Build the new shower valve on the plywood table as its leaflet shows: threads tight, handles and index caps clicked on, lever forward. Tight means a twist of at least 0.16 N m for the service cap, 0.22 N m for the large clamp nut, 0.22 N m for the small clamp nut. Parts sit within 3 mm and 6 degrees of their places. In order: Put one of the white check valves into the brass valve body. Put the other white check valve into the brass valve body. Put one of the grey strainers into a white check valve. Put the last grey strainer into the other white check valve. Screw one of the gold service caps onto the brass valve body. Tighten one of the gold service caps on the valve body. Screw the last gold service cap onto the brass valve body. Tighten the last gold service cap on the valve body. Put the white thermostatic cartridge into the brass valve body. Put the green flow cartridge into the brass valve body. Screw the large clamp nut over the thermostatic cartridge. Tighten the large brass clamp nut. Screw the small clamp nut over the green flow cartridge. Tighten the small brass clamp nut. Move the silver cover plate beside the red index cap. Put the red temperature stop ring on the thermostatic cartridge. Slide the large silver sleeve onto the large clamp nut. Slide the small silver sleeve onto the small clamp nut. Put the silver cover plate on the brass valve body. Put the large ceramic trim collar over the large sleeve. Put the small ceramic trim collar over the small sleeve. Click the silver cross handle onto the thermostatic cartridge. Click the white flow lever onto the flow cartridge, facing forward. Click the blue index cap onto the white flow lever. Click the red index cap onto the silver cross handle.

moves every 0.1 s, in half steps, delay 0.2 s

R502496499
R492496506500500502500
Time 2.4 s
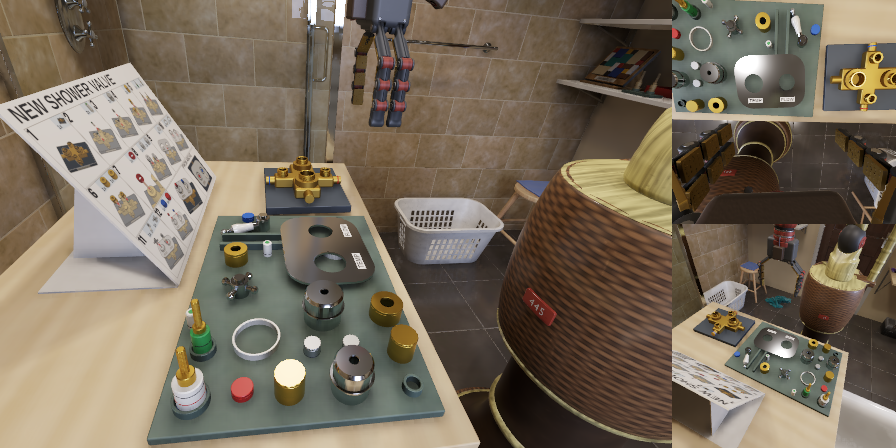C531 R516530389500600500479500598132e595396368

R477494517499500506500
R458492531497500512500
R440488543496500516500
R430486551498500518500
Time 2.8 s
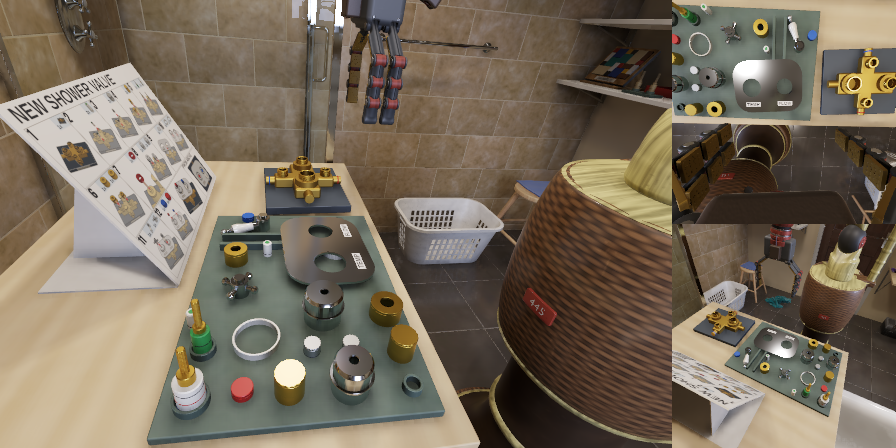C531 R512530391497600499479500598132e594396368

R428486552497500520500
R428488551497500520500
R428488551497500520500
R428486551497500520500
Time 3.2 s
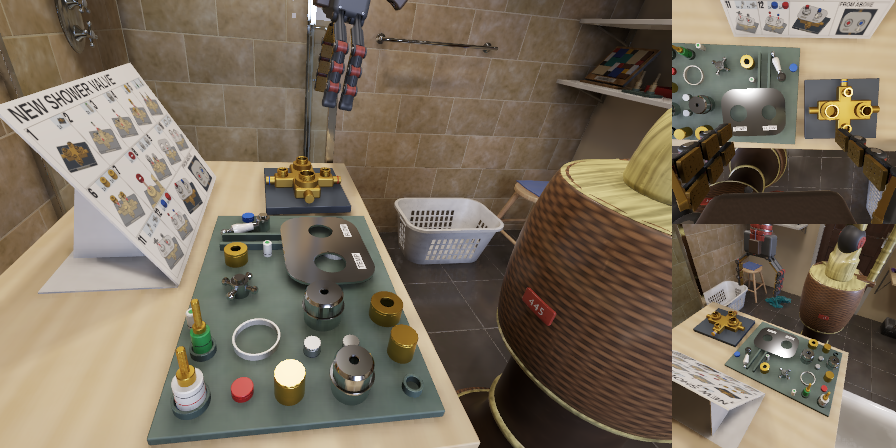C531 R495527403483599496479501598132e587399375

R431484549497500522500
R438486543497500520500
R453488532499500514500
R473492518500500508500
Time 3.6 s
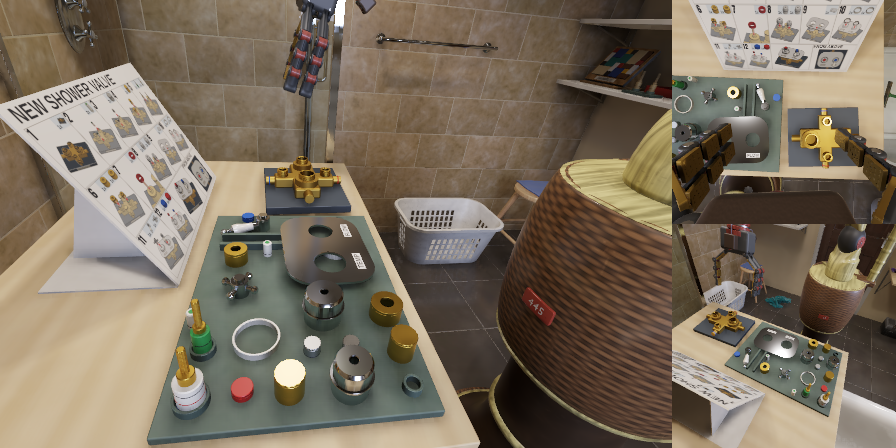C531 R481526413472596493478501598132e582402380

hold
R502494499
hold
R502496499
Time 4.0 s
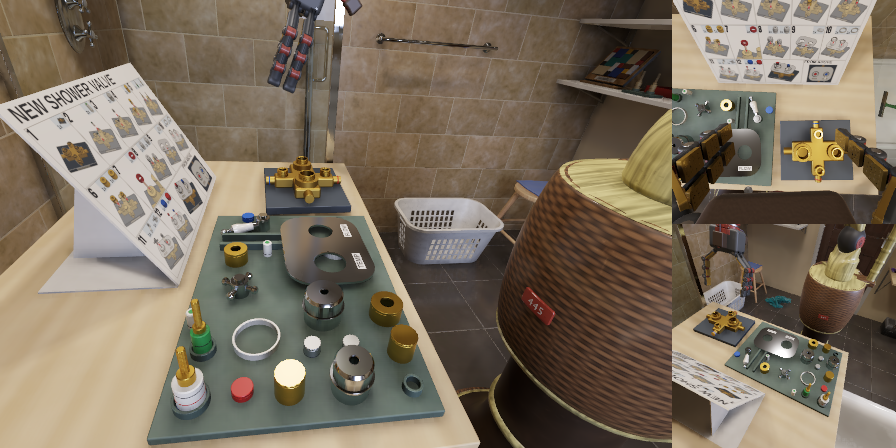C531 R475525417467594493478500598132e579405383

R502498499500500502500
R501500494500500500491
R502508482501500496500
R504520466501500494474
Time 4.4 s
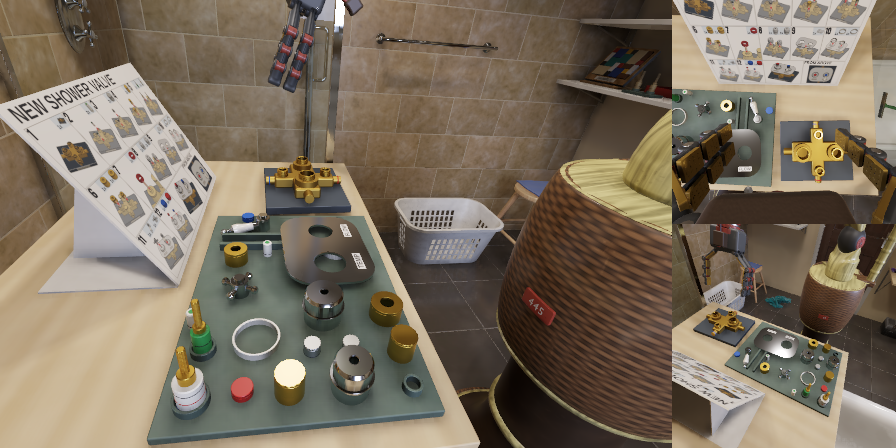C531 R476525416467594493478500598132e579405383

R504534448502500490500
R503542435503500486460
R505546429504500484460
R505546429504500484460
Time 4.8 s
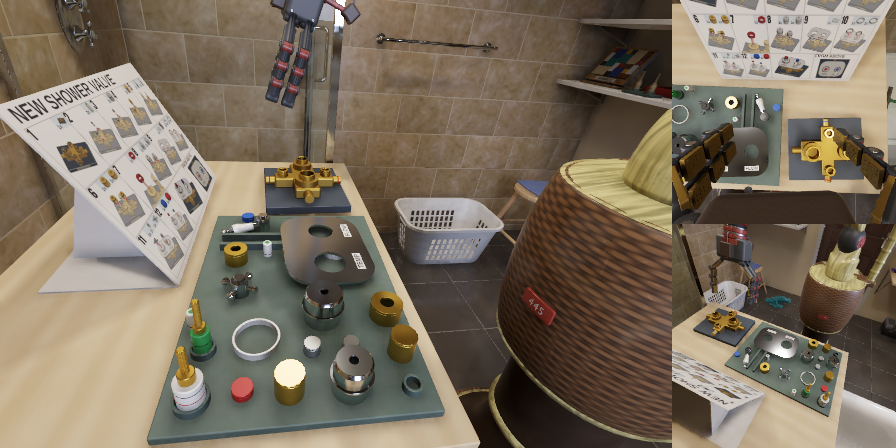C531 R476532406474596494479500598123e575406379

R506546432504500484460
R506544432504500484460
R505546429502500484460
R503546429502500484460
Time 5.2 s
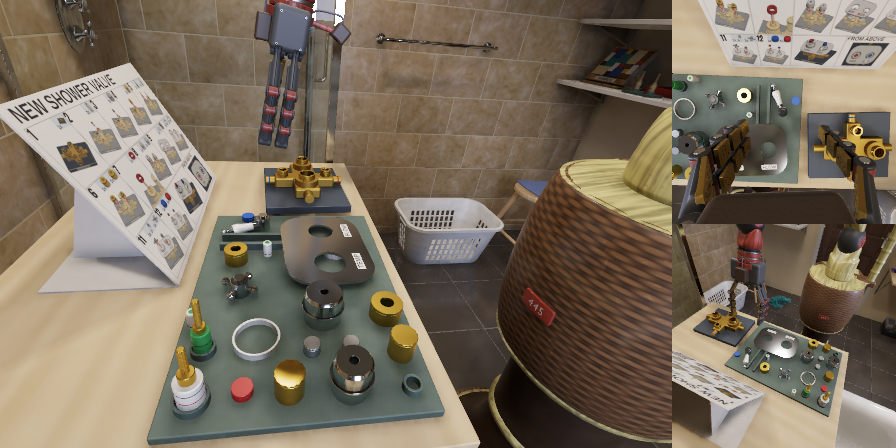C531 R476542393484599497479500598092e569409375

R504546431504500484460
R505548435503500486463
R506558450500500492500
R508566469499500496500
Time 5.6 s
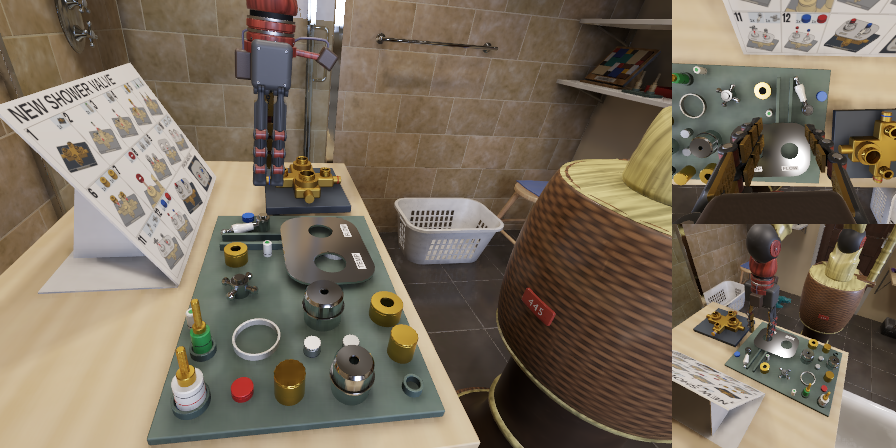C531 R476554377498600500479499598050e558417367

R506558485
R502540490
R501518494
R502502499
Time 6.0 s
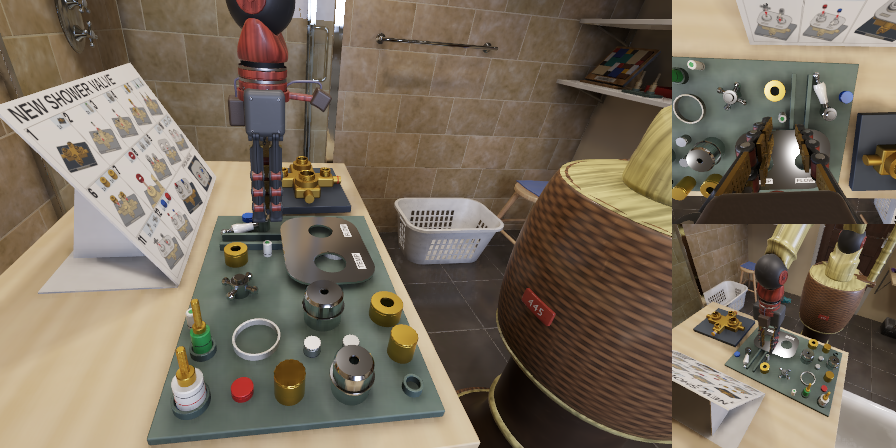C531 R477566372500600500479500598032e553422366

hold
R504498501
hold
hold
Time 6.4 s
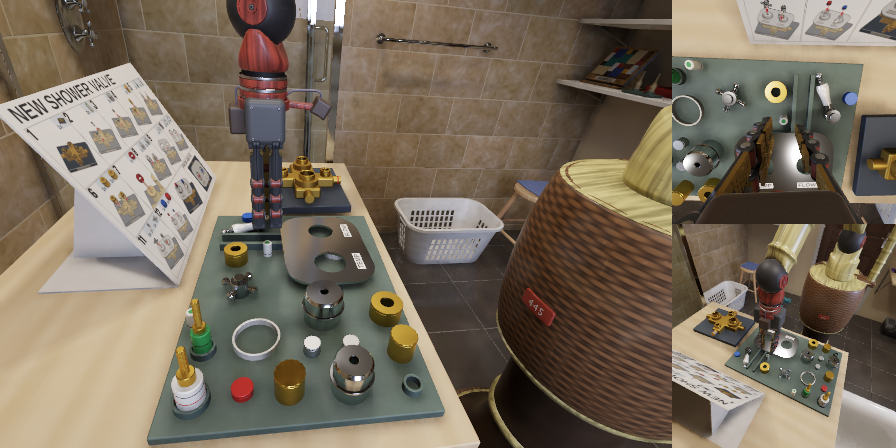C531 R477567372500600500479500598032e552424366

hold
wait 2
R502506499
R500520498500500500503
R500538498
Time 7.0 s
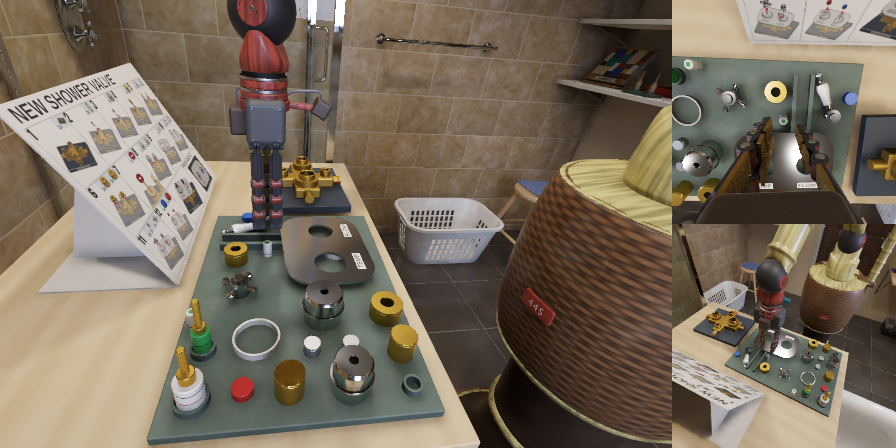C531 R477568372499600500479500598032e552424366

R502544499
R504538499
R502526499502500500496
R502512499
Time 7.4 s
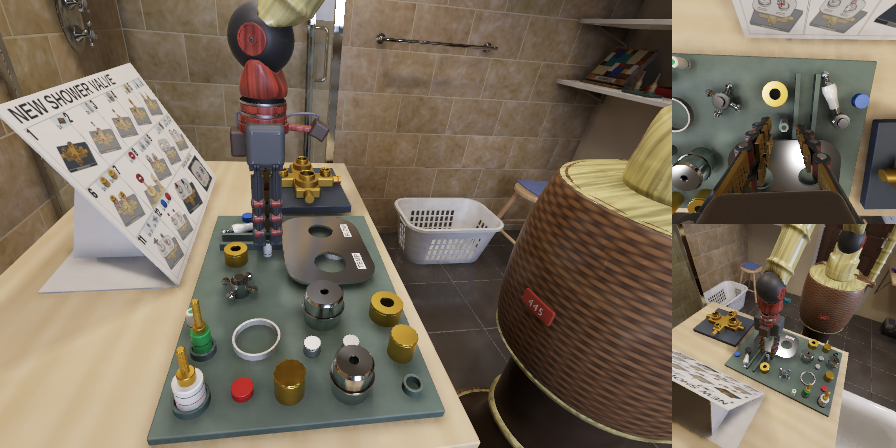C531 R477577372500600500479500598035e547430366

hold
R502496499500500500506
hold
hold
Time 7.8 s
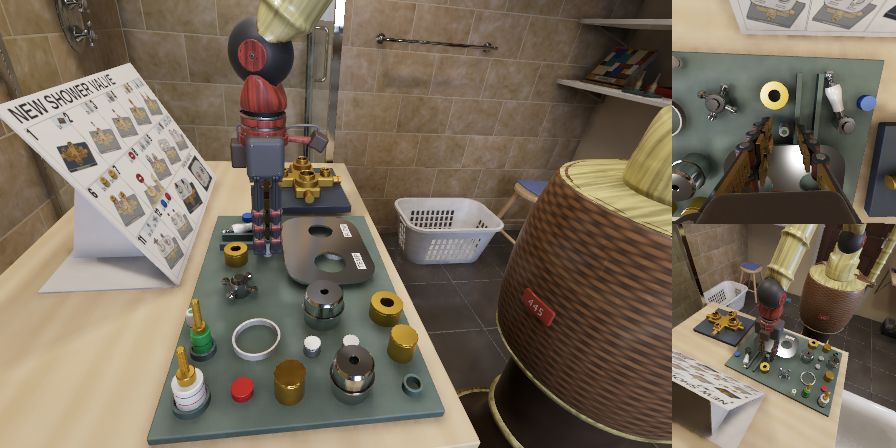C531 R477579372500600500479500598031e546431366

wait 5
R504496501
R504494499
R504494499
hold
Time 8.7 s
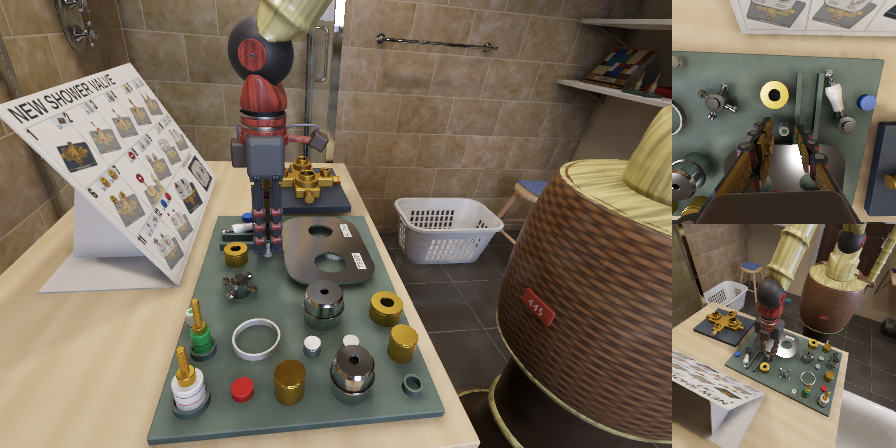C531 R477579372500600500479500598031e546431366

hold
hold
R502498500500500502491
hold
R502498499500500500500
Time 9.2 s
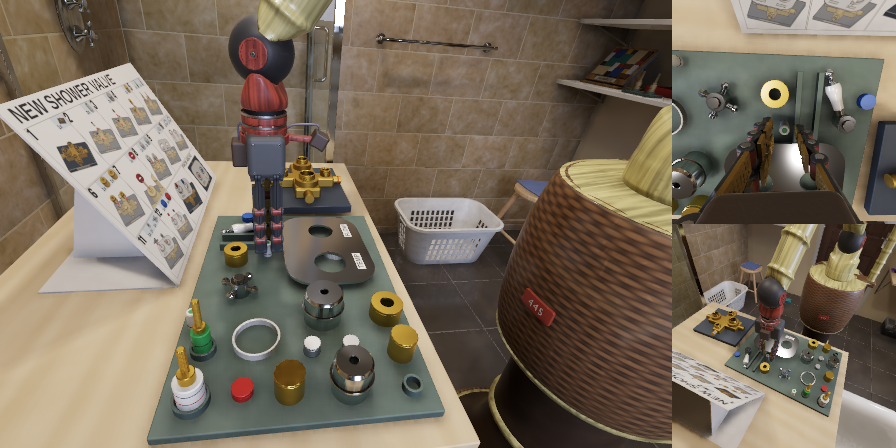C531 R477579372500600500479500598031e547430366

hold
hold
hold
hold
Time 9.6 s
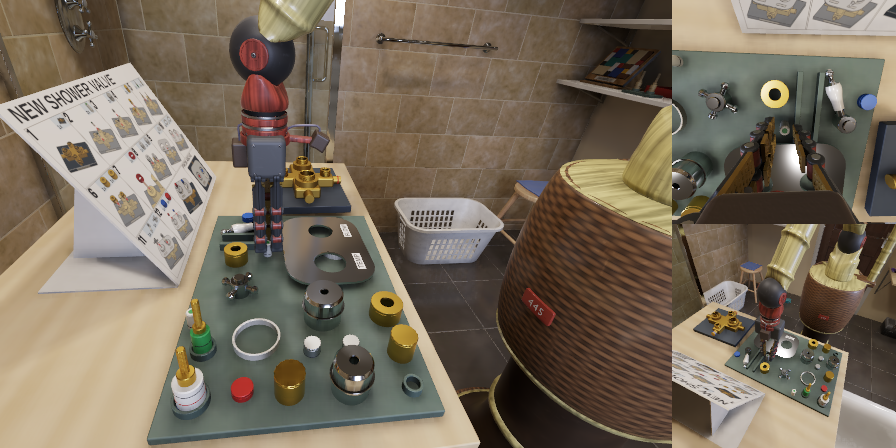C531 R477579372500600500479500598022e547431366

hold
R502496500500500500487
hold
hold
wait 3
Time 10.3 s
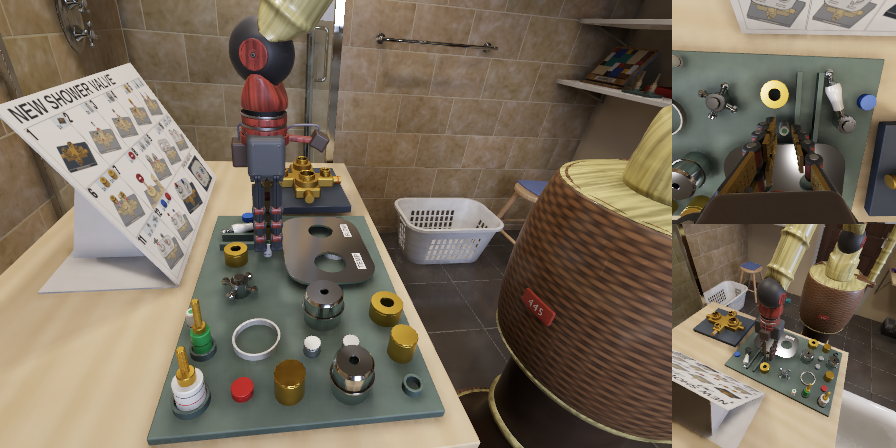C531 R477579372500600500479500598018e547431366

hold
hold
hold
hold
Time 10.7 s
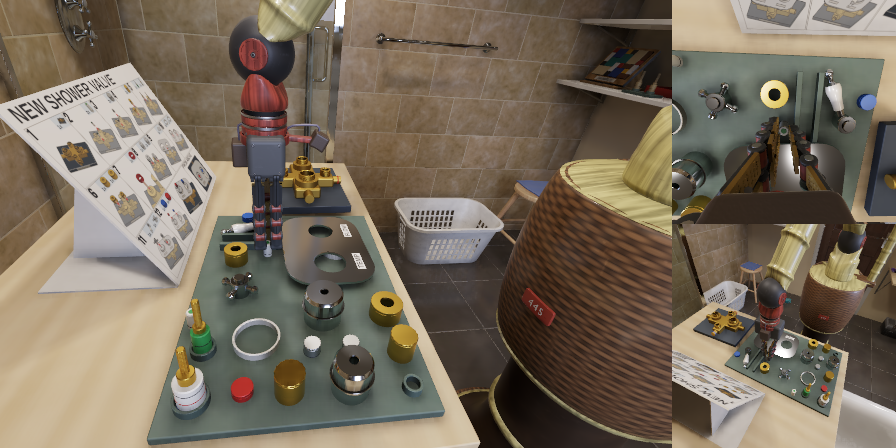C531 R477579372500600500479500598013e547431366

R502478499
R502456499
R502432500
R502420507
R501426523
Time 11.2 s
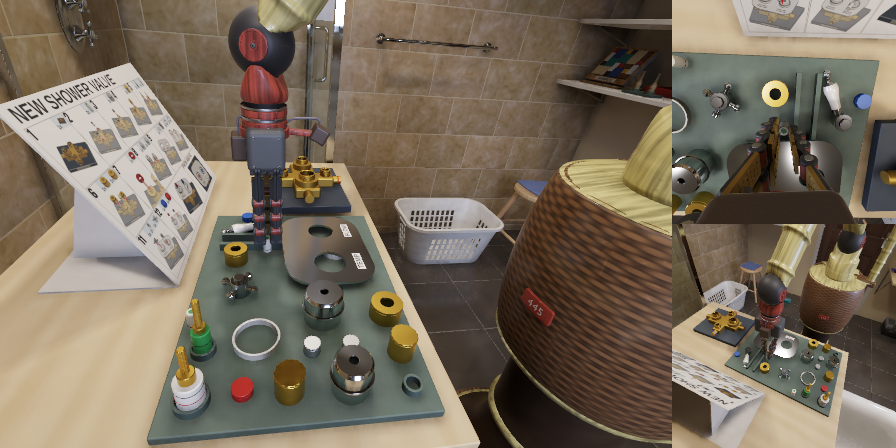C531 R477575372500600500479500598013e549428365

R500444543
R501466566
R501478582
R501484589
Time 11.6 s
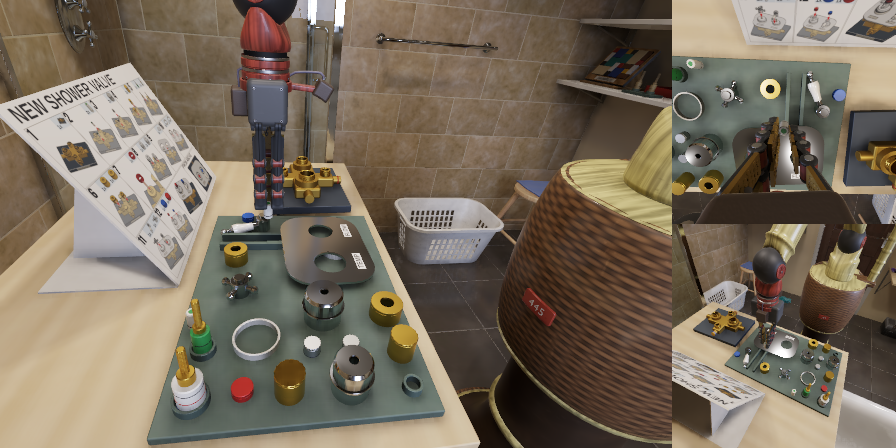C531 R477560378500600500479500598013e555420369

R501484591
R499484590
R499484588
R500484586
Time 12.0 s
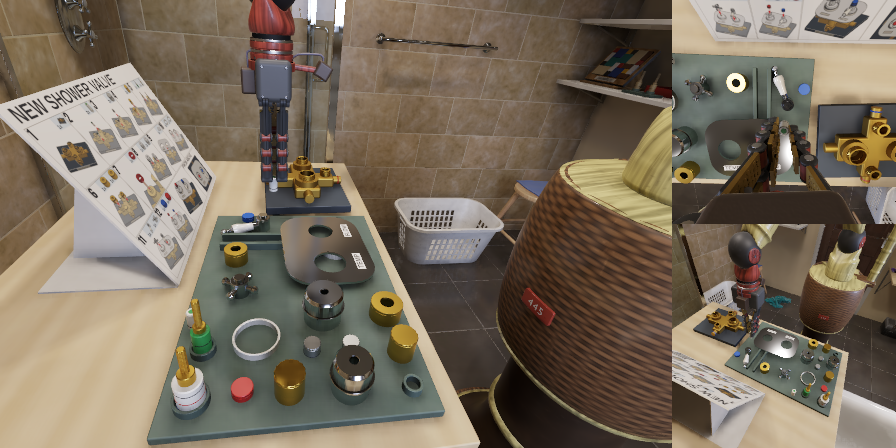C531 R477557398500600499479501598013e556421379

R500486586
R500488586
R500494586
R502502587
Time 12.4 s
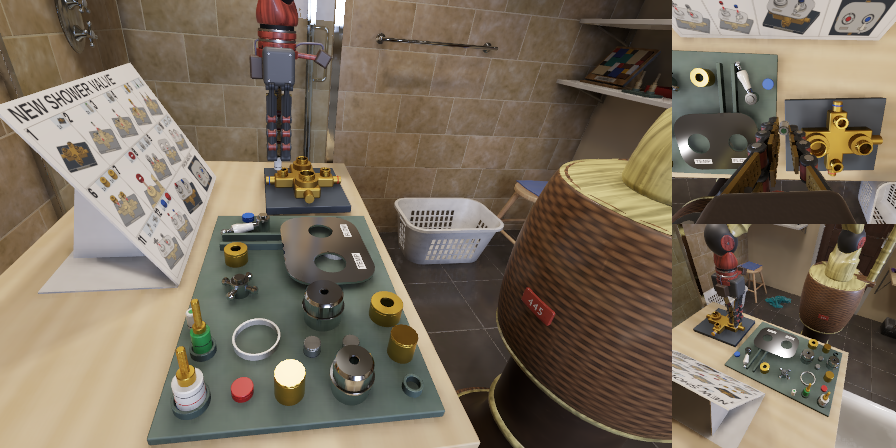C531 R476554417500600499479501598013e556424388

R503508583
R504510567
R503506548
R503502523
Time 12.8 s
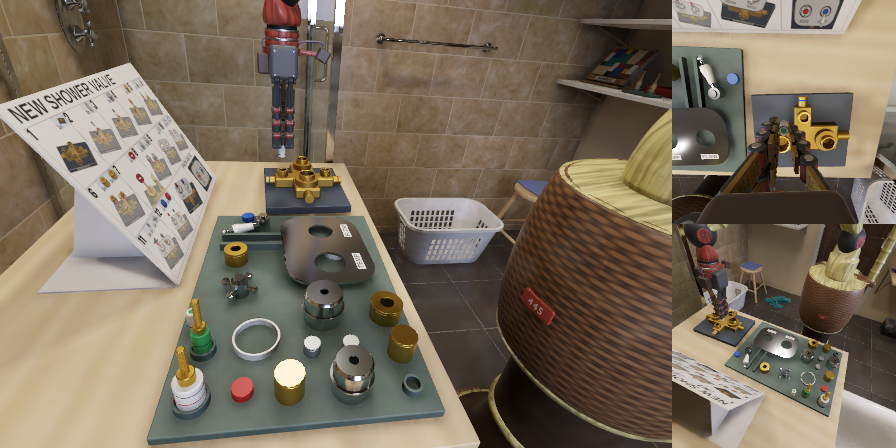C531 R476556436501600499479501598013e554429397

hold
hold
R502494499
hold
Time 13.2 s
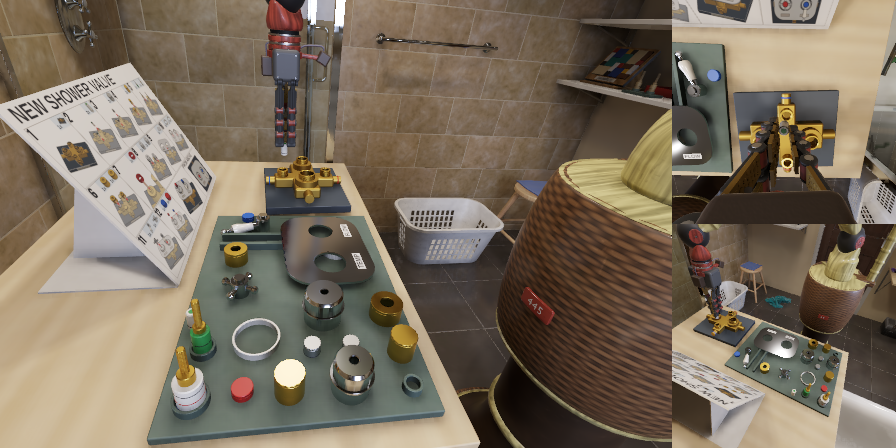C531 R476557440500600500479500598013e554430399

hold
hold
hold
hold
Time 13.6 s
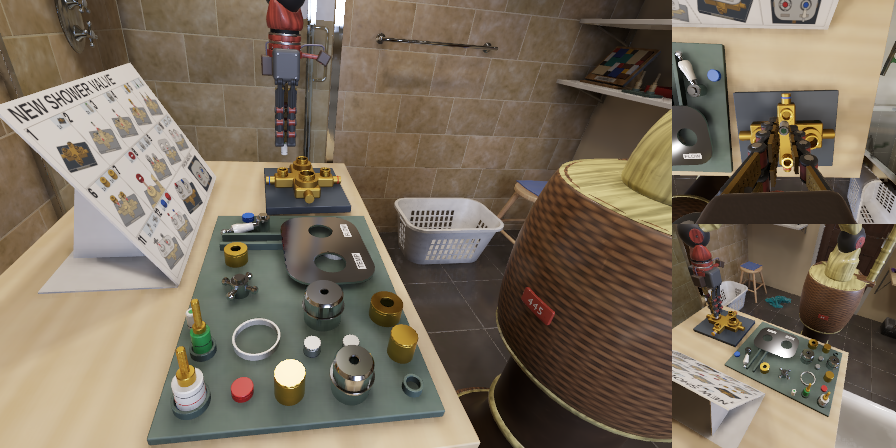C531 R476557440500600500479500598013e554430399

hold
hold
R503496497
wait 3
R502502500
R500508502498500500500
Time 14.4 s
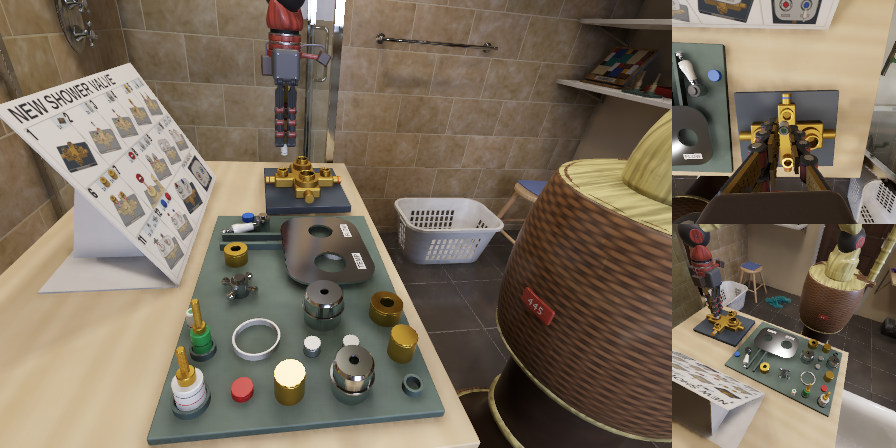C531 R476557440500600500479500598013e554430399

R499516504
R497520505498500500500
R499524504498498500500
R500524502
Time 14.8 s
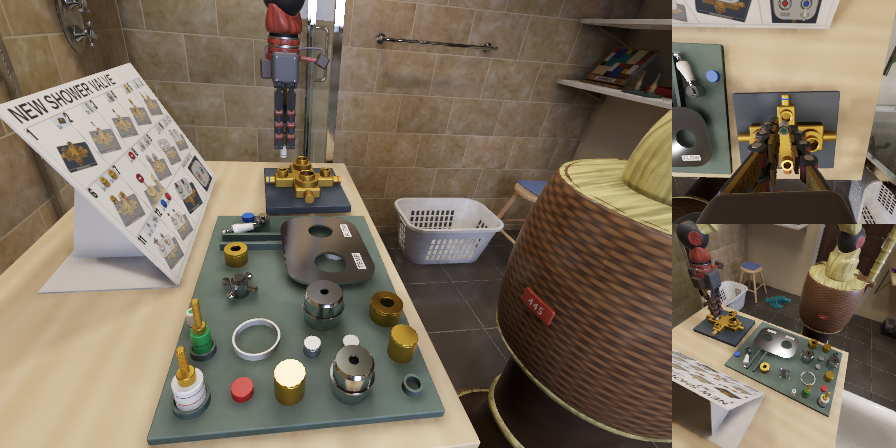C531 R476559441501600499479501598013e553432400

R502520500
R502512499
hold
hold
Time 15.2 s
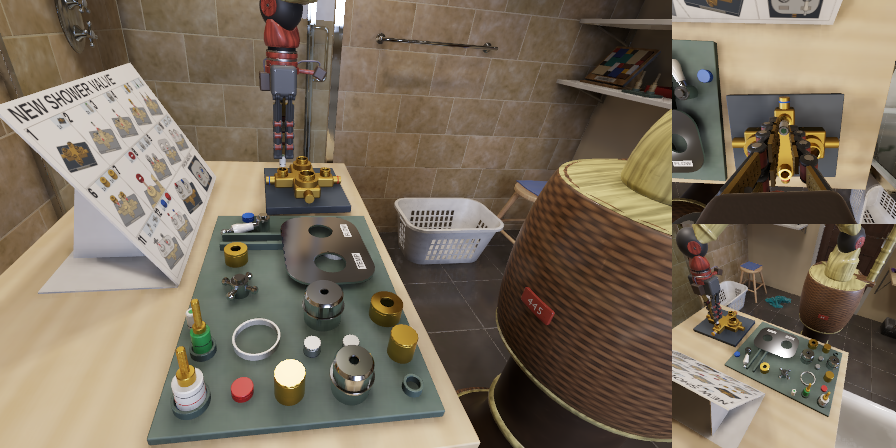C531 R475566442501600498478502598013e550436401

hold
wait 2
R502498499
R502500499
R502502499
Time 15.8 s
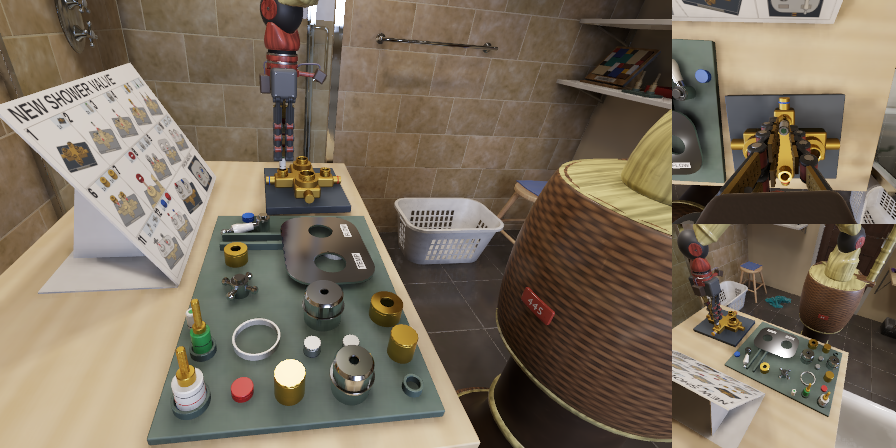C531 R475566442501600498478502598013e550436401

R502504499
R502504499
R502504499
R502506499
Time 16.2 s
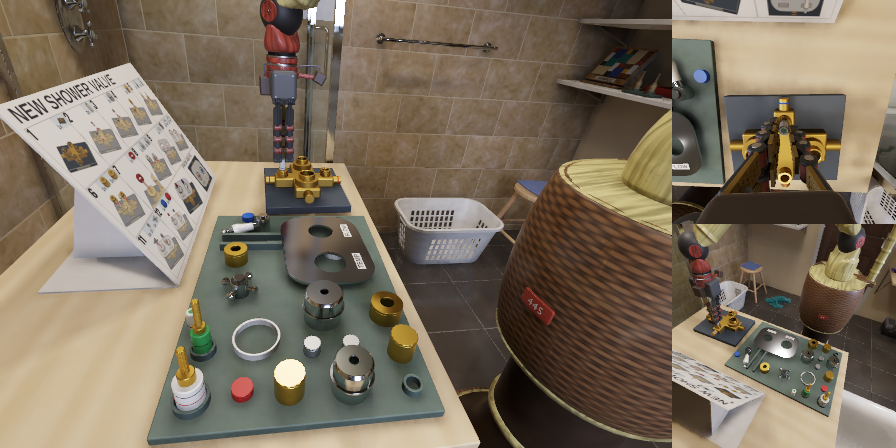C531 R475567442501600498478502598013e550437402

R502502499
R502500499
R502502499
R502504499
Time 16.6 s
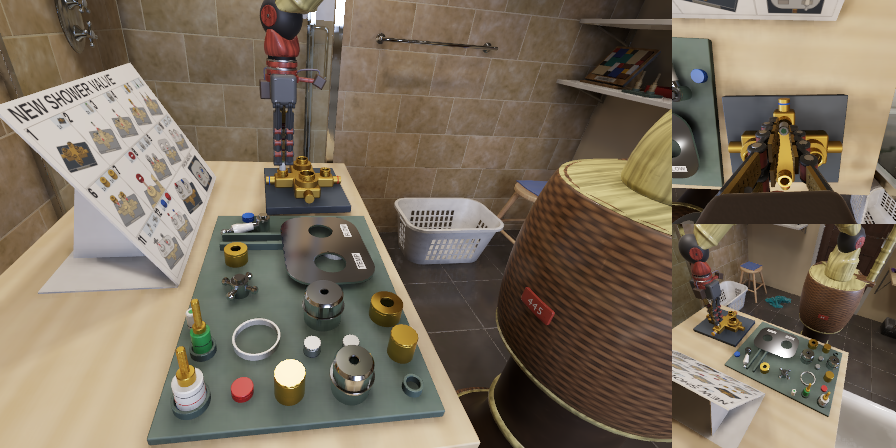C531 R475569442501600498478502598013e550438402

R502504499
R502502499
R504502499
hold
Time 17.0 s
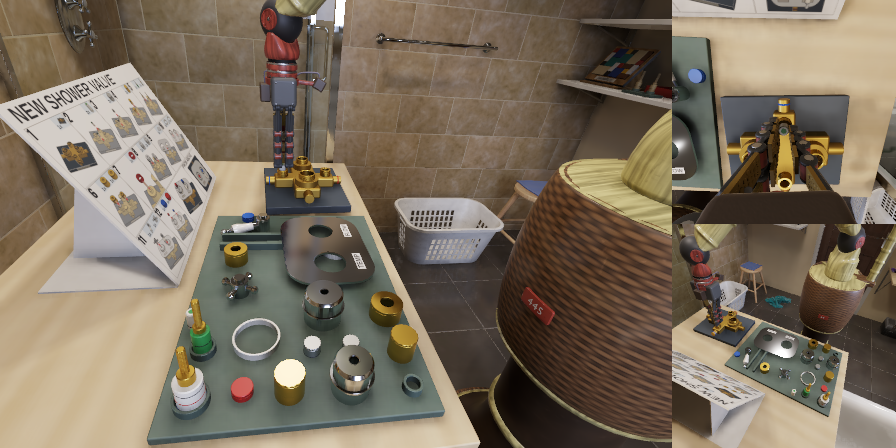C531 R475571442501600498478502598013e549439402

hold
hold
R502498499498500500517
hold
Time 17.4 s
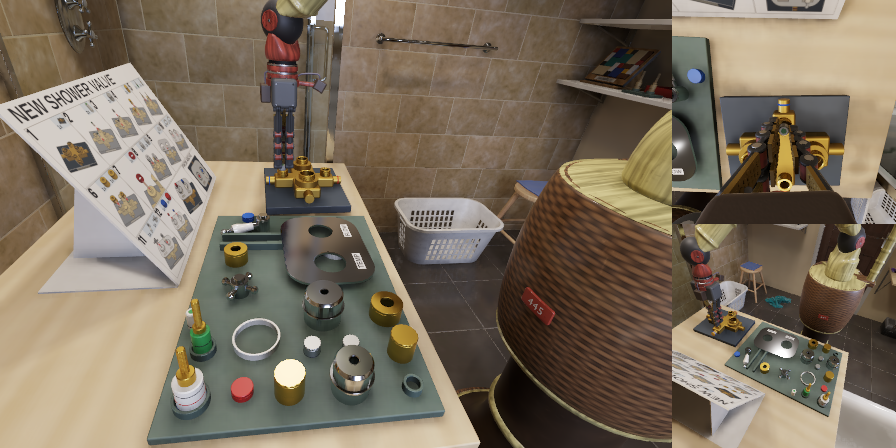C531 R475571442501600498478502598013e549439402

hold
hold
hold
hold
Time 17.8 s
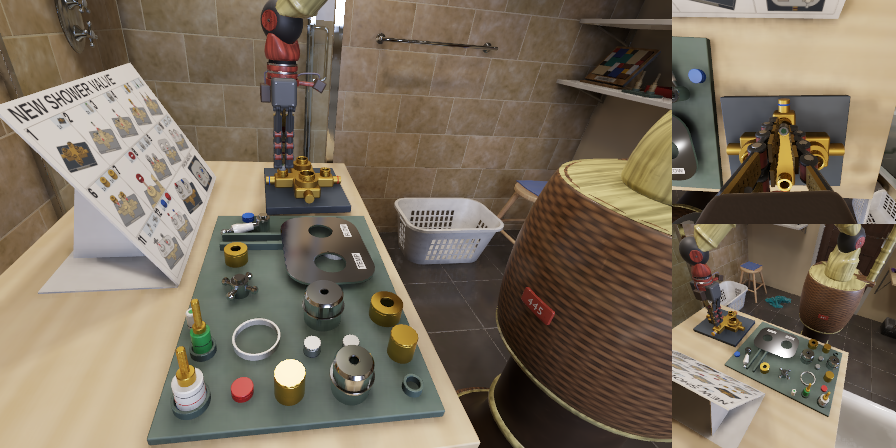C531 R475571442501600497478503598014e549439403

hold
hold
hold
hold
R504476499
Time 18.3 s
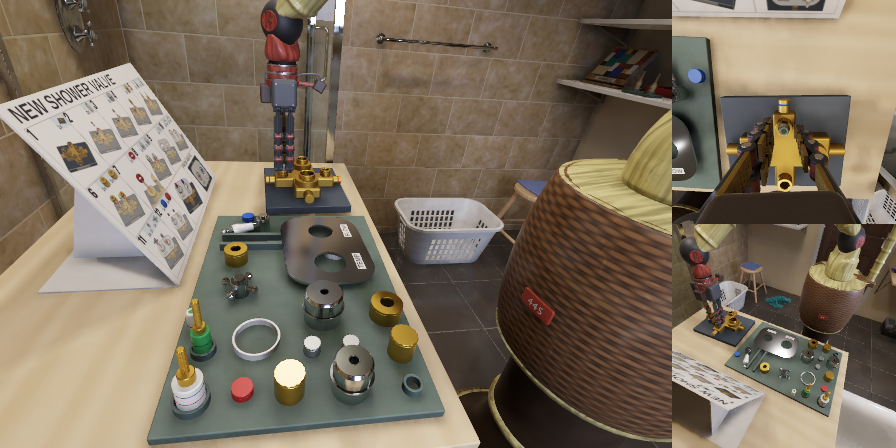C531 R475571442501600497478503598030e549439403

R505454497
R502434492
R500430482500502500500
R495444460502512500500
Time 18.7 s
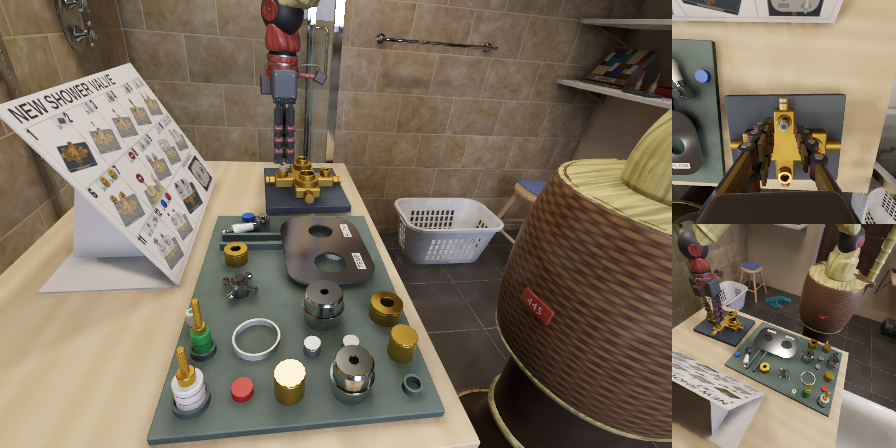C531 R475563441501600497478503598030e551435401

R493466435500522498500
R490486415500526498500
R487492410500526500500
R491496409500526500500
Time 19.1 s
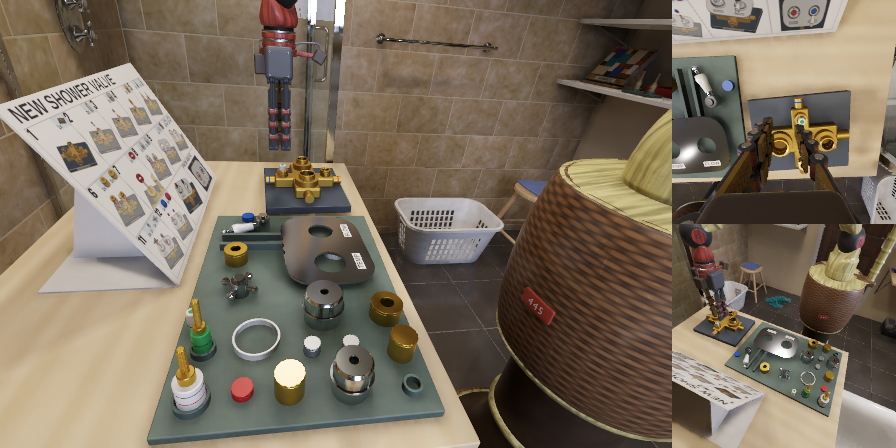C531 R473555429501600498491502600030e553428393

R493494410500528500500
R493494408500528500500
R489494409500526500500
R489494409500526500500
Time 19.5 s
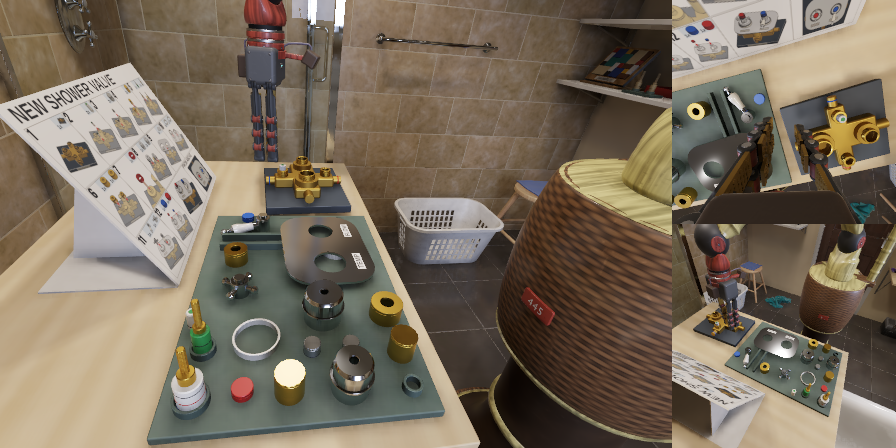C531 R471555409500600499512501599030e553425383

R491494409500526500500
R491492409500526502500
R492494407500526502500
R492494407498526500500
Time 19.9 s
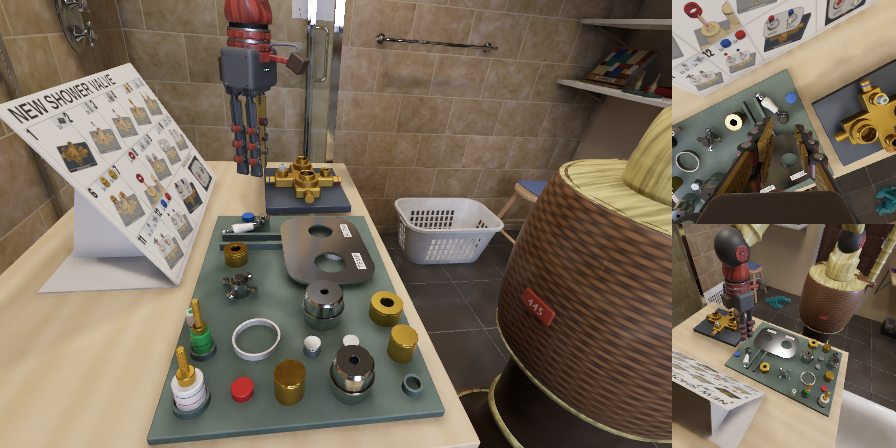C531 R468555390500600500531500595030e552423373

R492496407498526500500
R490494407500528500500
R490496407500528500500
R490494407500526500500
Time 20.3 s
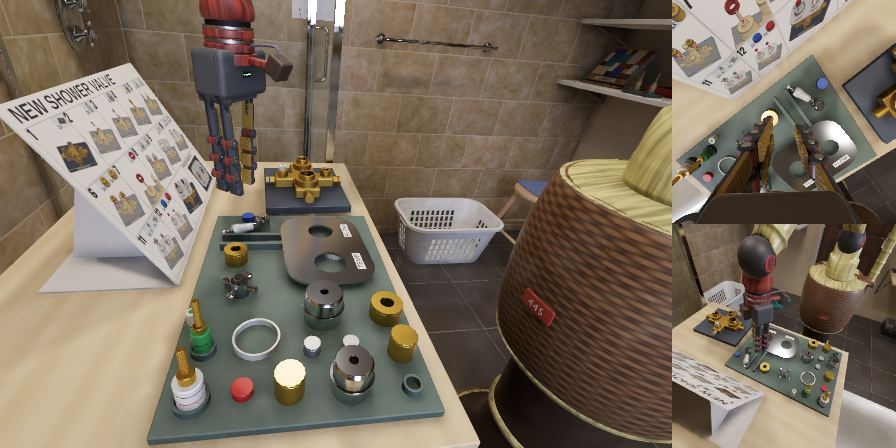C531 R466554370500600500550500587030e551423364

R491498409500526500500
R489502411500524502500
R488510413498520501500
R489522417498516501500
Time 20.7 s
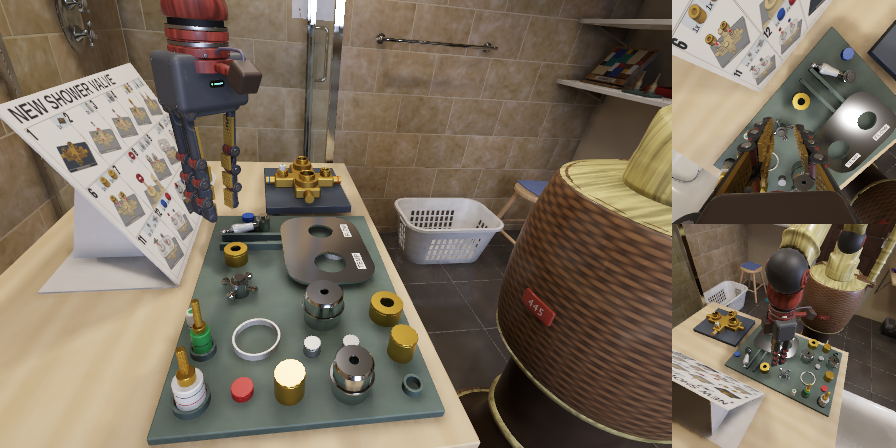C531 R463555350500600501566499575030e549425354

R488534423500512500500
R488544438500510500500
R493554453498508501500
R498552475
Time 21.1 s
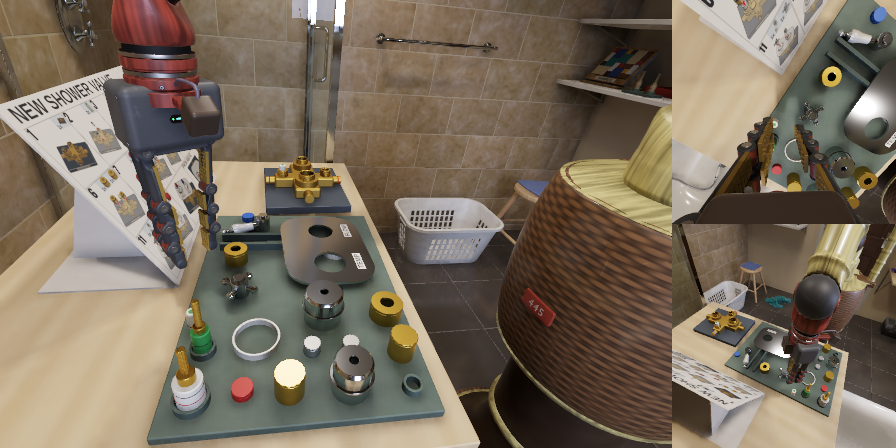C531 R460561334501600501573499569030e546429347

R501542494
R501522504
R503506505
hold
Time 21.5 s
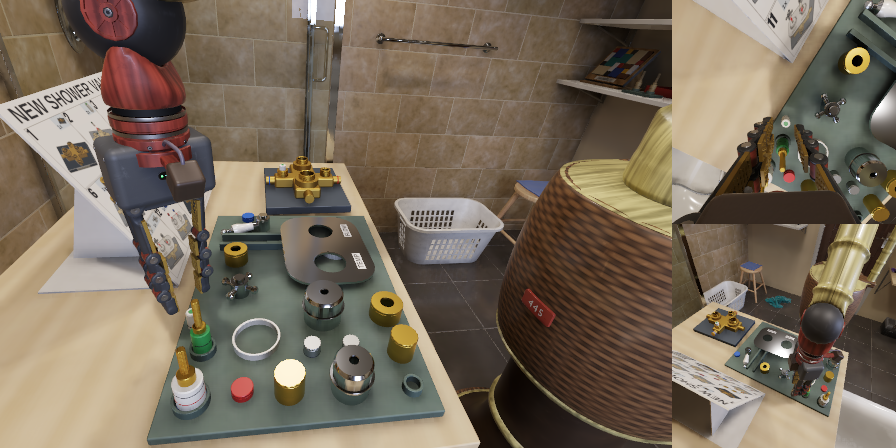C531 R459572330500600500574500567030e541437343

hold
hold
hold
hold
R501496502
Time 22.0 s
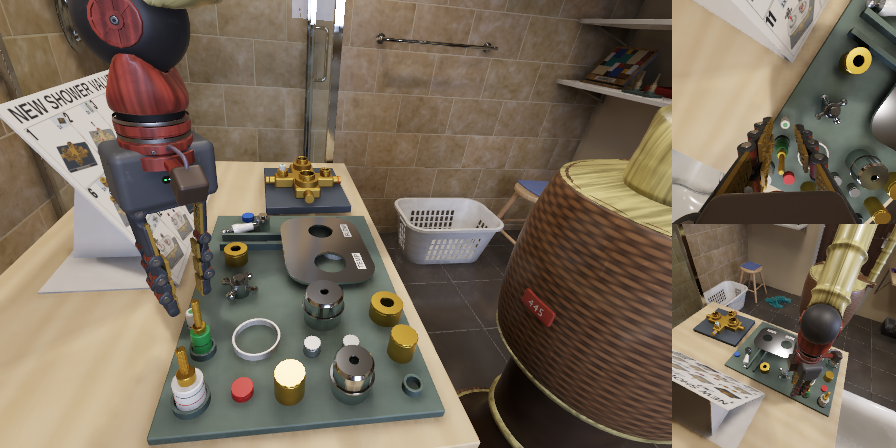C531 R459572330500600500574500567030e541437343

R501496504
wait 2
R501498502
hold
R501500502
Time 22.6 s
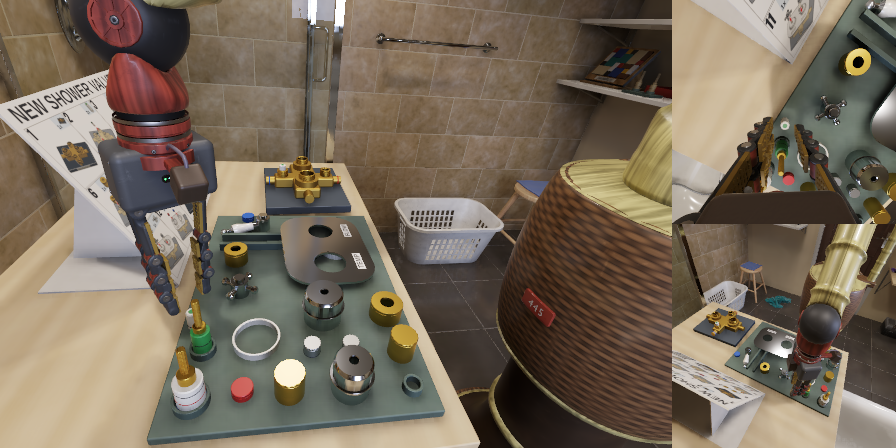C531 R459572330500600500574500567030e541437344

R504506501
R506518501500500500497
R506528499500498500500
R504528501500498500494
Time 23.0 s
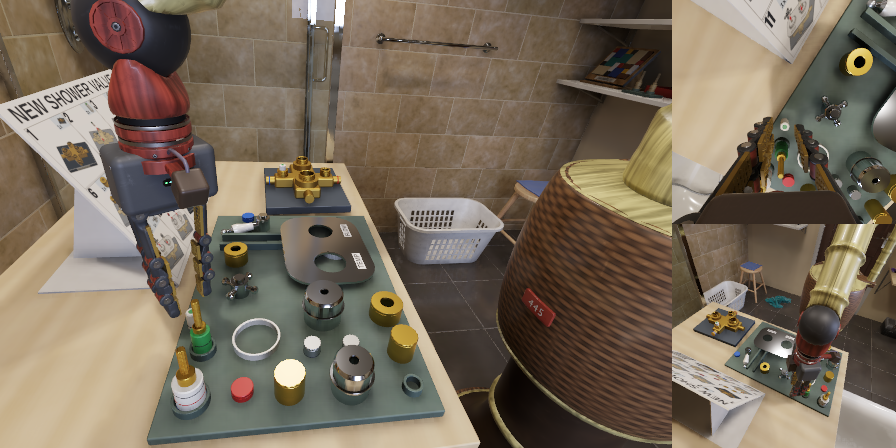C531 R459573330500600500574500567030e541437344

R501522502500500500504
R501514502
hold
hold
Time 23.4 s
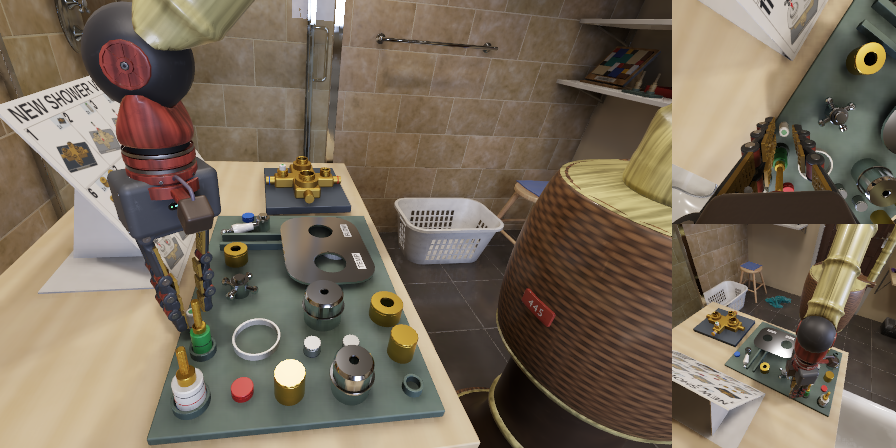C531 R460580330500600500574499567024e538441343

hold
hold
hold
R501498502500500500485
hold
